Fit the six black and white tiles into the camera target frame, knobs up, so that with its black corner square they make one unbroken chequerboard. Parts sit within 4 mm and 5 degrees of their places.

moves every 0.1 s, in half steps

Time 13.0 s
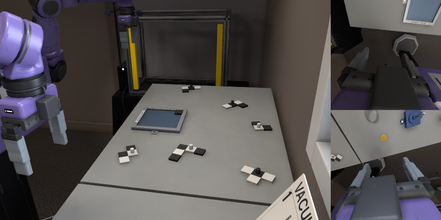C525 R440580372500600500470500405094e360550378 L457578585500600500470500405094e394523530

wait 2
R500502500e498496497 L500502500e502492499
Re496492491 Le504484495
Re494486487 Le506472494
Re493482485 Le507466493
Re492478484 Le509460492
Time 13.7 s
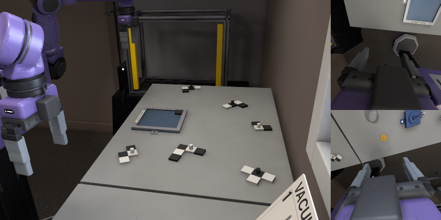C525 R440580372500600500470500405094e359548377 L457578585500600500470500405094e395520529

Re492476484 Le510458494
Re492474484 Le510456494
R500500500e493476485 Le510460494
Re494478487 Le510464494
R500498500 L500498500
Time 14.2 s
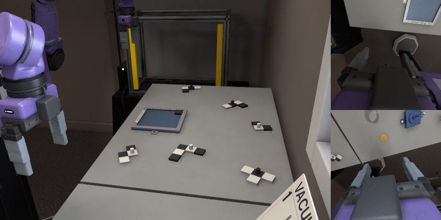C525 R440580372500600500470500405094e358543374 L457578585500600500470500405094e397511528

R500498500e497488495 Le503482498
hold
hold
hold
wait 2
L504502495501500502500
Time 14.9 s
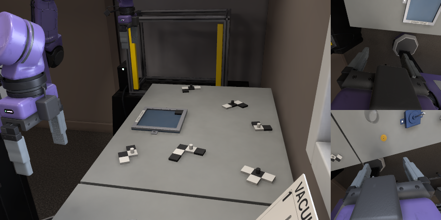C525 R440580372500600500470500405094e358541373 L457578585500600500470500405094e397509528

L515510486503502505500e506502498
L528522470508504509500e512504497
L544536453512508511500e518506495
L555548434516510514500e523510492
L563560412517514515500e528514492
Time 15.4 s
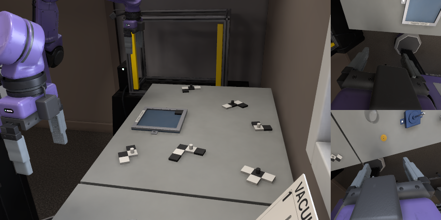C525 R440580372500600500470500405094e358541373 L463583579494600506466504406094e400510527

L568572387518518513500e531516489
L569582363518520510500e533520488
L565590337516524506500e532520487
L557594314511526502500e534522486
L541596293505526497500e532522487
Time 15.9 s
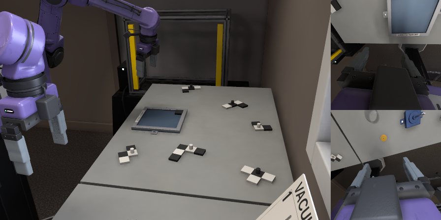C525 R440580372500600500470500405094e358541373 L477600550488597520452512413094e407514524

L523592276498526494500e529522486
L500584267492524491500e526522488
L482570264485522491500e524520489
L465554271477520491500e521518491
L454538287476516492500e516516492
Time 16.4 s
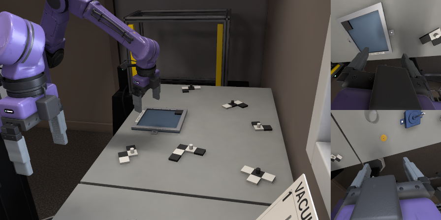C525 R440580372500600500470500405094e358541373 L478617503496598518439512422094e413519521

L446524312475512495500e516514495
L445512340476508496500e512510497
L452504374477506498500e509508499
L464498411483504499500e507504500
L479498449488502500500
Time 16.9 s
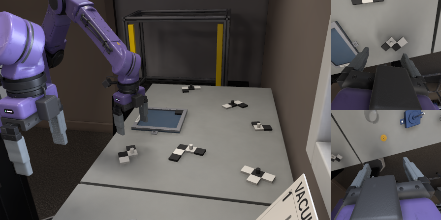C525 R440580372500600500470500405094e358541373 L468620471500600503434502425094e415522519

L490498478
hold
hold
hold
L500518500500502500460e512508504
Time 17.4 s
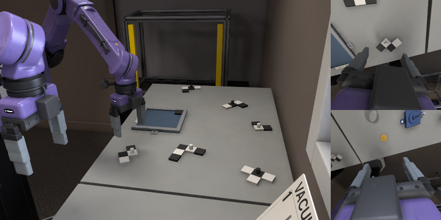C525 R440580372500600500470500405094e358541373 L466620468500600500434500425094e416522520

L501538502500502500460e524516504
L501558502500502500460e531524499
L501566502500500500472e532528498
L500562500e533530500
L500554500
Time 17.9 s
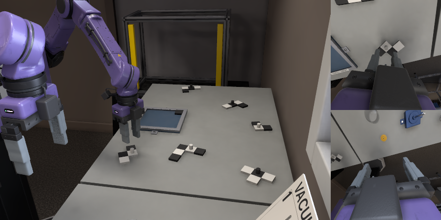C525 R440580372500600500470500405094e358541373 L467630468499600500433500425036e421526520

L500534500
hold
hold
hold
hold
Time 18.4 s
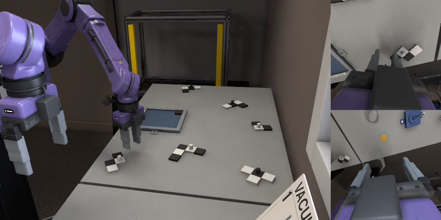C525 R440580372500600500470500405094e358541373 L467634468500600500433500425036e423529519

L484500482
L467502464e499506491
L458514453e505514490
L461528458e513522491
L476538473e514526489
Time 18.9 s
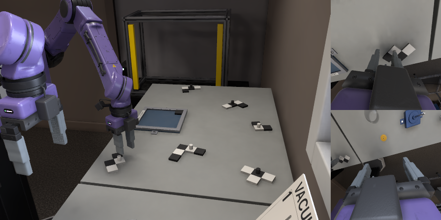C525 R440580372500600500470500405094e358541373 L461636462500600500433500425036e424530518

L487538487
L495528496
L498528501500500500464
hold
L500528504
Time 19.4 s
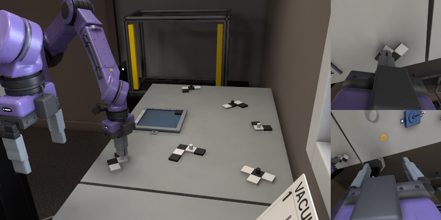C525 R439580372500600500470500405094e358541373 L459638460500600498434499425004e425532517

hold
hold
hold
hold
L500512504
L500496504504502502536
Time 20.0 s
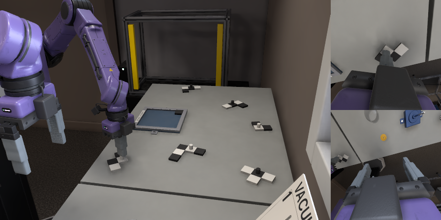C525 R439580372500600500470500405094e358541373 L459638460500600498434499425000e425532517

L498486501
L495478496
L496478493
hold
hold
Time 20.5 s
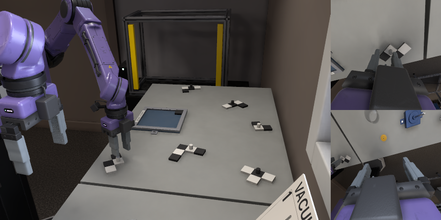C525 R440580372500600500470500405094e358541373 L459635459500600500433500426036e424531517

hold
hold
hold
L490504492
L482508483e500506493
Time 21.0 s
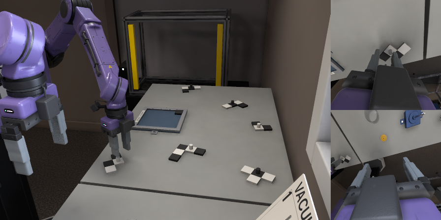C525 R440580372500600500470500405094e358541373 L459635459500600500433500426036e424531517

L481520481e510514494
L487530487e515520493
L495534496e513520494
L499530498e507516493
L500520500e504510495
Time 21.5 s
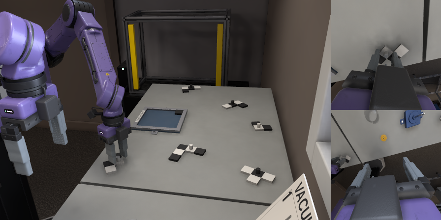C525 R440580372500600500470500405094e358541373 L456640457499600500433500426036e425534516

Le501504497
hold
L501500502499500498464
hold
hold
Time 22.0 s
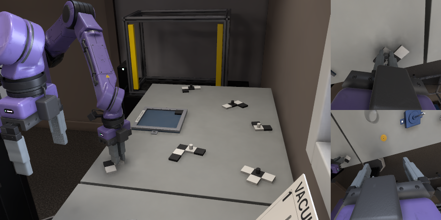C525 R440580372500600500470500405094e358541373 L456641457500600500433500426012e425534515

hold
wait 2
L500476504500498500500
L504452514500494500500
L513432542500486500500
L521432574501478502500
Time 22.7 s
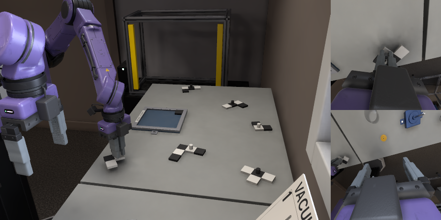C525 R440580372500600500470500405094e358541373 L457636459500600500435500424011e424530518

L531448604501470502500
L538468618501464502500
L540484626501460502500e501464575
L541494631501458502500e503472574
L541498631501460502500e501476573
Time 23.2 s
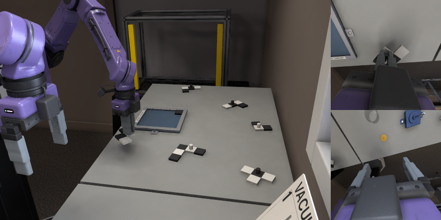C525 R440580372500600500470500405094e358541373 L464628482500600499456499410011e423521533

L539500632502460499500e498480568
L541500631502460499500e498484563
L541500631502460499500
L541500631500458500500
L541500631501460502500
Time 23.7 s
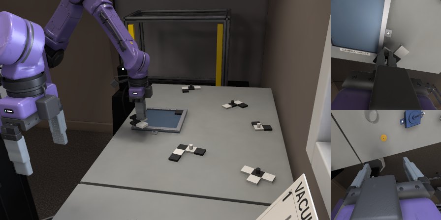C525 R440580372500600500470500405094e358541373 L473628509500600499484500401011e423517547

L541500631501460502500
L540502629503460501500
L539506624502460499500
L537512617502462499500
L533520603502468499500
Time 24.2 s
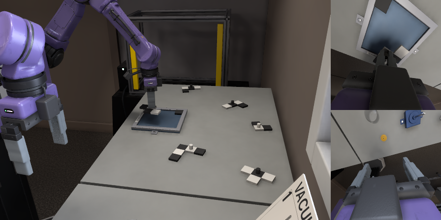C525 R440580372500600500470500405094e358541373 L481629535500600500513500401011e423518558

L527530583500474500500e520520535
L518536557500484500500e522522524
L510538534500490500500e521522515
L505528516
hold
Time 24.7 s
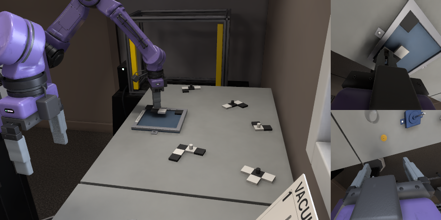C525 R440580372500600500470500405094e358541373 L485636547500600500525500403011e427522563

hold
hold
hold
L500504500
L500508500
L500512500
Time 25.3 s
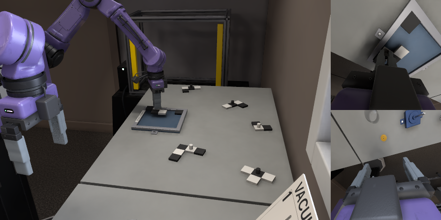C525 R440580372500600500470500405094e358541373 L485637548500600500525500403011e428523563

L500512500
L498512501
L498510501
L498508501
L498506501
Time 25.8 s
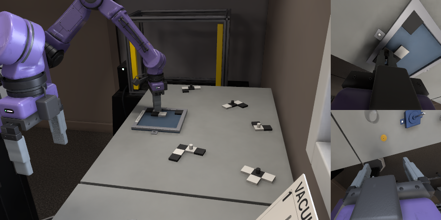C525 R440580372500600500470500405094e358541373 L485640548500600500525500403011e429524562

hold
hold
hold
L501500502500500500510
L500500500500500500508
